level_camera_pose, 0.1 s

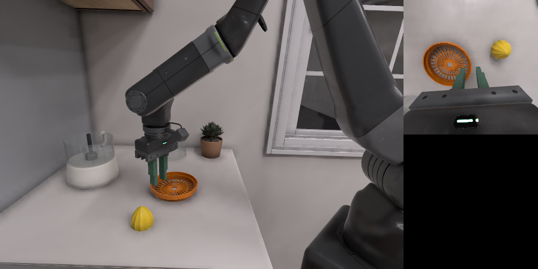R -109 295 517, 0 100 0, -55 0 -83, 24. Camera 370, 1 31 95, 100 -3 0
R473574379500600500445500417024

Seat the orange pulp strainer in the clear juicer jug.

R473575379
